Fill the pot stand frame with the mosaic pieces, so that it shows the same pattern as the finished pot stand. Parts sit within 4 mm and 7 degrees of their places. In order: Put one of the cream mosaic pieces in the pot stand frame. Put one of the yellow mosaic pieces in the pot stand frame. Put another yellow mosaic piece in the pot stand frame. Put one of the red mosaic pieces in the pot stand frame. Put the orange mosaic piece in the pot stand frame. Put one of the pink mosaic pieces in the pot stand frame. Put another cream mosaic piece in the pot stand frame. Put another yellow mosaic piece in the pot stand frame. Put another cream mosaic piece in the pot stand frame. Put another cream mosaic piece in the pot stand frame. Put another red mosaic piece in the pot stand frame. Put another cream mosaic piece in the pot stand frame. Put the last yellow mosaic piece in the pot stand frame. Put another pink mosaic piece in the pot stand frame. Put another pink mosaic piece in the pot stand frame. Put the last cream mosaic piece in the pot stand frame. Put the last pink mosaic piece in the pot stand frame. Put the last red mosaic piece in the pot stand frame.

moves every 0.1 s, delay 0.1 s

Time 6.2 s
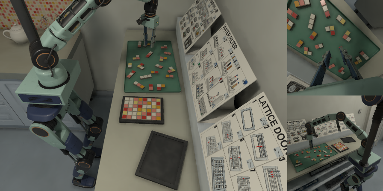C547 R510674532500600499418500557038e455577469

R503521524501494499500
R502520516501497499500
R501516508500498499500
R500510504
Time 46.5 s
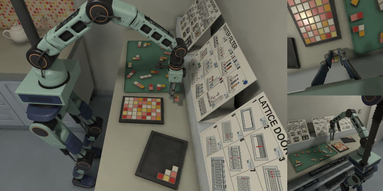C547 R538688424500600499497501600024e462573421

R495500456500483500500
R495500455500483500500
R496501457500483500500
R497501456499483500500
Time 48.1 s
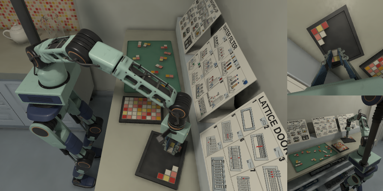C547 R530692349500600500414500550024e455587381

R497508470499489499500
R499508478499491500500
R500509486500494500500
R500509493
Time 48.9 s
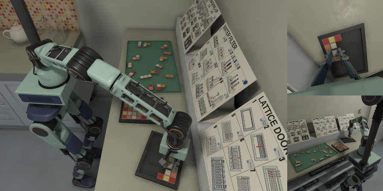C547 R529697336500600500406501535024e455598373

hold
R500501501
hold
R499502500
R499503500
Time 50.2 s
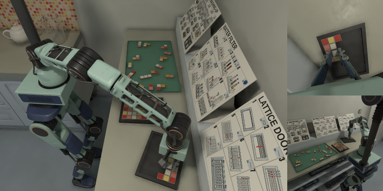C547 R528699336500600500406501535024e455598373

hold
hold
hold
R500500500500499500515
R500500500500499500506
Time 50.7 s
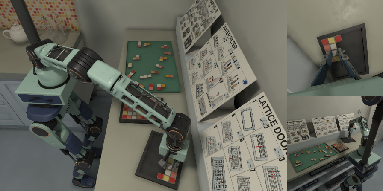C547 R528699336500600500406501535024e455599373

hold
hold
hold
hold
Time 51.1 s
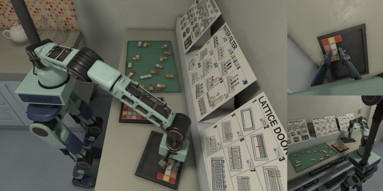C547 R528699336500600500406501534030e455599373

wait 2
R500498500
R500497500
R500495500
R501495500
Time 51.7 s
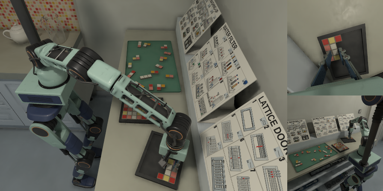C547 R528698336500600500406500534030e455598373

R501494499
R500493501
R500490508501502500500e496492500
R500488518501503500500
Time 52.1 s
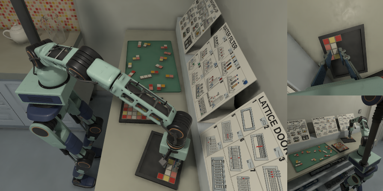C547 R529696336500600500406501534030e455597374

R500489529502505499500
R500491539502506499500
R499493544503506499500
R500494547503507499500
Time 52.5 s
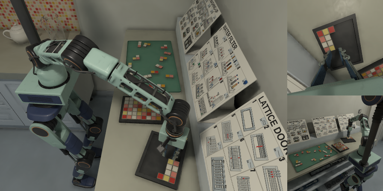C547 R529691348502600502409501540030e452588377

R500495549503508499500
R501496551503507499504
R502496553503507499500
R503496552503508499500
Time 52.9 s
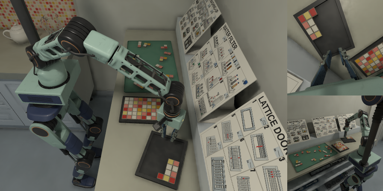C547 R529689369504600505413501550033e451578384

R503496551503508499500
R502496548503507499500
R501498548503507498500
R500500548503507498500
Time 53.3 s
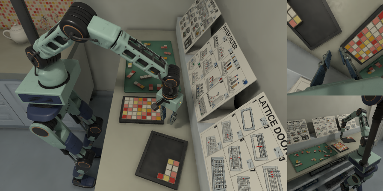C547 R530687391507599508420501560034e451571393

R500500548503507498503
R500499549503507498500
R500498549503507498494
R500498549503507498496
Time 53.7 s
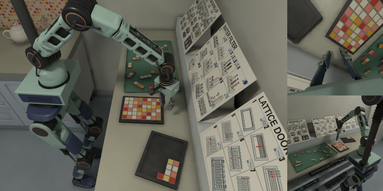C547 R530687412512599511427501568037e452566402

R499499549502508499500
R500499548502508498500
R503499548502507498500
R504500549502507498500
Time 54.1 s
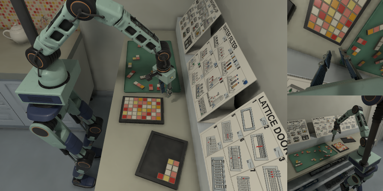C547 R531686434516598512436501577033e452563413

R503500548502507497500
R500500548502507497500
R500499547502507498500
R501500549502507498500
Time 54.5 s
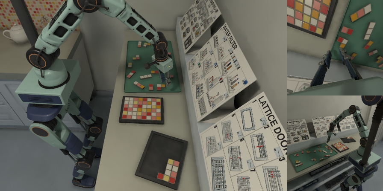C547 R532686455521597513444501583033e453562425

R502500550502508497500
R501498550502508497500
R502499549501507497500
R503501548501507497500
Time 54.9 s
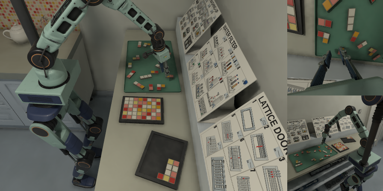C547 R533686479526596513456500590033e453563444

R502502550501507497500
R500501549501507497500
R500502550501507497500
R501503550501508497500
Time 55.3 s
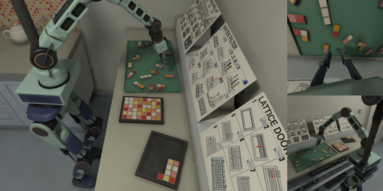C547 R533687500531594511466500594033e451567460

R501503550501508497500e494516535
R501502550501507496500
R502502548501507496500
R502504548501507497500
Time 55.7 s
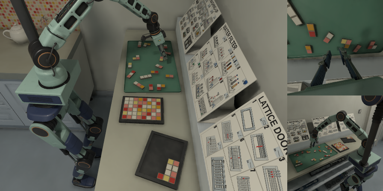C547 R534688519536593508475501597033e450573472

R503505547501507497500
R503505548501508496500
R501504549501507496500
R500504548501507496500
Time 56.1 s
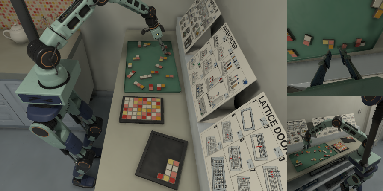C547 R535690543541591504488501599033e446589490

R501506543500507497500
R500508539500506497500
R500508532501504497500
R500506525501503497500
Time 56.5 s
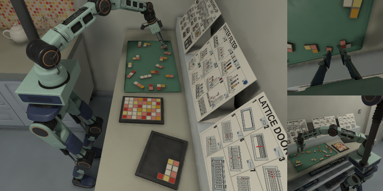C547 R535692559544590500497501600033e446604498

R501505516501502498500
R500507510
R500504504
R500501502500500500500
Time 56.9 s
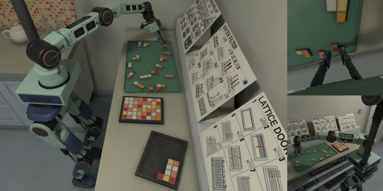C547 R535695567546589499501500600033e446619501

hold
hold
R501503499
R500505499
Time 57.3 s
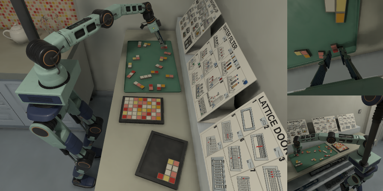C547 R535695567546589499501501600033e446620501

R500508500
R500508501
R500509500
R501508499
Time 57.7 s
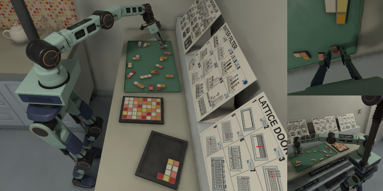C547 R535699567546589499501501600033e446623501

R501506499
R501504500
hold
hold
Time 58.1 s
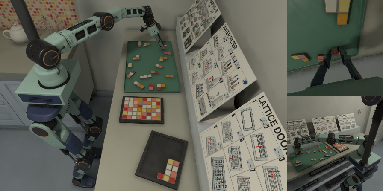C547 R535701567546589499501501600033e447624501

hold
R500500500
R500500500500500500483
hold
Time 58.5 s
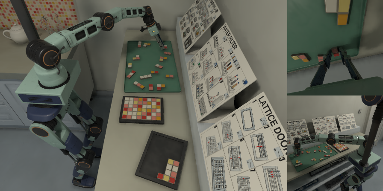C547 R535701567546589499501501600033e447624501

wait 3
R500500500500500500492
hold
hold
R500498500
R500497500
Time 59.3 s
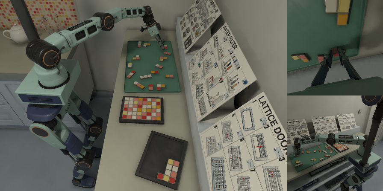C547 R535701567546589499501501600024e447624501

R500495500
R500494500
R500493501
R501492499
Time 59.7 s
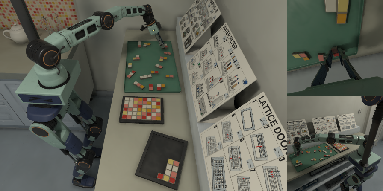C547 R535699567546589499501500600024e447623501

R501490492
R500487482
R497486471500501500500
R496488462500502500500
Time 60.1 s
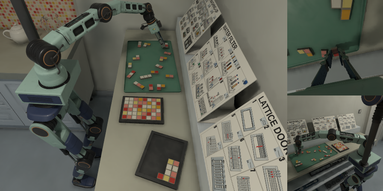C547 R535693560547588499501500600024e444605500

R497491456500503500500
R498494453
R499497452499502501500
R499498451499503501500
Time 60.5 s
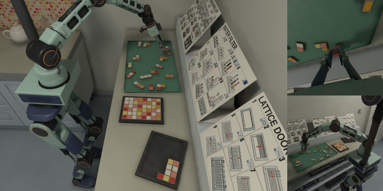C547 R535690543547588499503500600024e442590495

R499497451499503501500
R500495452499503501500
R501496453
R501499452500502500500
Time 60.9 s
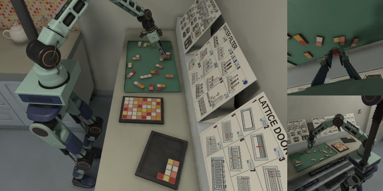C547 R534689522546589497507500600024e440578487

R502499451500503500500
R502498451499503500500
R500497452499502501500
R498497452499503501500
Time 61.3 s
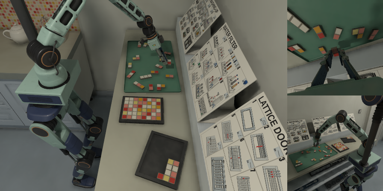C547 R535688501546589495511500599024e441570479

R498497453500503500500
R499498452500502500500
R500498451500502500500
R501499450500503500500
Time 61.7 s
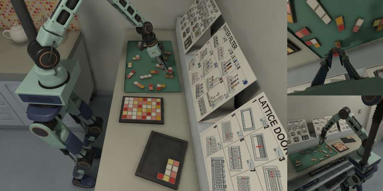C547 R534687477546589493514500599024e442562467

R500501452
R499502452499502501500
R498501454499503500500
R498500453
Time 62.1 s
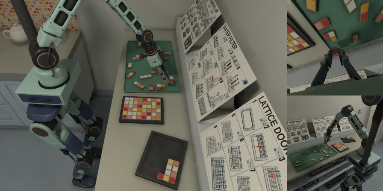C547 R534688456546589491518500598024e444559457

R499498452500502500500
R501498453500502501500
R501500453500502500500
R500502452500503500500
